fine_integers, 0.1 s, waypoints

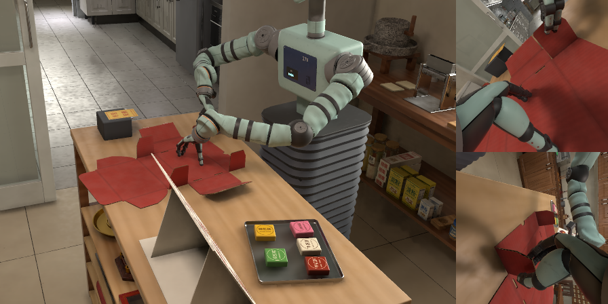R 448 -130 66, 50 1 -87, 0 100 1, 24, tips 13 22 105, 17 58 105, 4 58 105. L 557 -13 13, 1 -2 -100, -26 96 -2, 81, tips 12 10 103, 18 -89 104, 3 -90 104. Base. Camera 1390 1385 877, -51 -73 -46, -83 56 5
44786,-12977,6551,4,26165,108,2369,1296,2171,10466,1734,5807,10498,360,5793,10525,55686,-1310,1261,-4150,31067,-287,8060,1250,1027,10331,1758,-8935,10413,326,-8965,10418,0,0,0

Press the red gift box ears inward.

44959,-13048,6400,23,26173,112,1794,1297,2544,10400,1735,5445,10447,361,5453,10511,55681,-1208,380,-4172,31148,10,8060,1276,1030,10339,1699,-8891,10430,373,-8982,10542,-6,23,-1
